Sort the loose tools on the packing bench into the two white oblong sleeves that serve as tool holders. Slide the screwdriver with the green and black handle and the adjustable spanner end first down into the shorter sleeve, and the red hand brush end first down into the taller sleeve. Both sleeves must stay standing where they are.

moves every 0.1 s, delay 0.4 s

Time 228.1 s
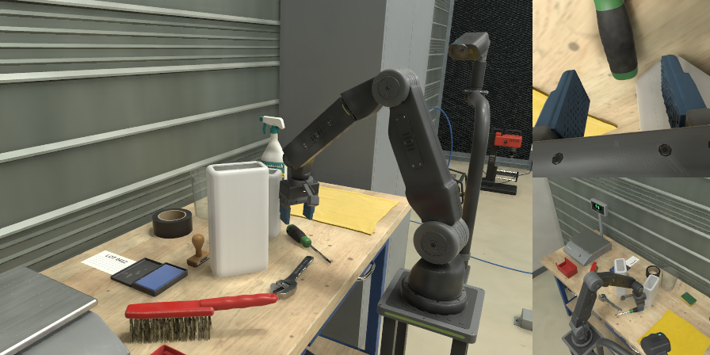C518 R517618523495599510411500455064

R500510501
hold
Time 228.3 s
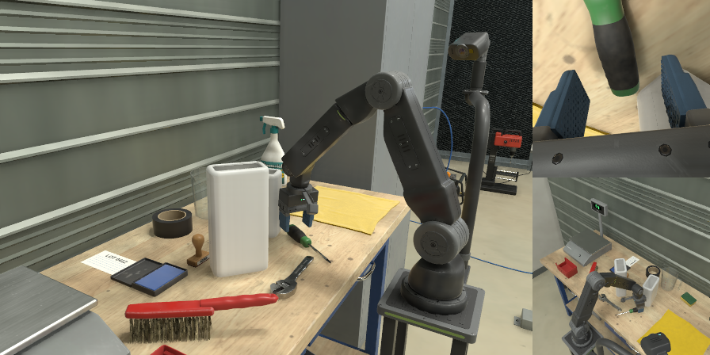C518 R516624523495599510411500455064

hold
hold
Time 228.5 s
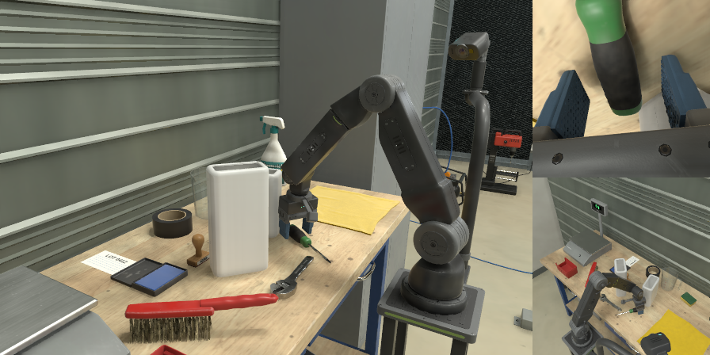C518 R516629524495599510411500455064

hold
hold
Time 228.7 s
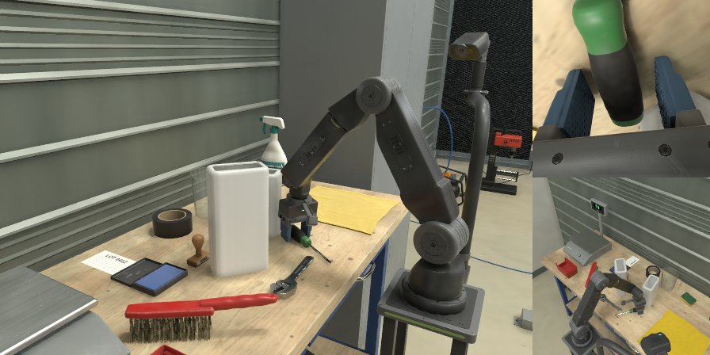C518 R517631524495599510411500455050

R499500500500500500460
R499500500500500500460
R500500500500500500460
